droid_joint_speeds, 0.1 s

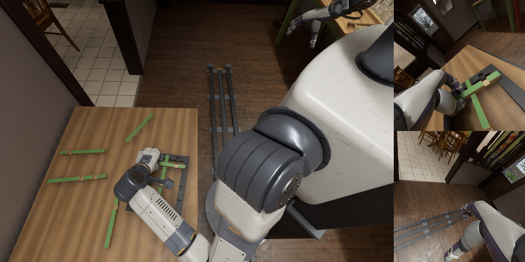R joints 8 144 -53 133 60 5 59, 337 -466 279, 0 0 -100, 100 0 0, 96, tips 15 -12 123, 21 106 124, 4 106 125, -13 107 122, -28 104 102. L joints -24 20 22 119 66 -75 -56, 353 294 39, 10 -13 -99, -67 72 -16, 8, tips 15 -36 123, 23 -59 125, 6 -59 124, -10 -43 56, -22 -41 51. Torso joints 745. Base. Camera 64 362 733, 38 -35 -86, -64 -76 3

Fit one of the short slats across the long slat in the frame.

[0.01, 0.00, -0.02, 0.00, -0.01, 0.02, -0.01, 0.00, 0.000, 0.000, 0.000, 0.000, 0.000, 0.000, 0.000, 0.000, 0.000, 0.000, 0.000, 0.000, 0.000, 0.000, 0.000, 0.08, 0.10, -0.16, 0.10, -0.32, -0.15, 0.34, 1.00, 0.000, 0.000, 0.000, 0.000, 0.000, 0.000, 0.000, 0.000, 0.000, 0.000, 0.000, 0.000, 0.000, 0.000, 0.000, 0.000, 0.000, 0.000, 0.00]
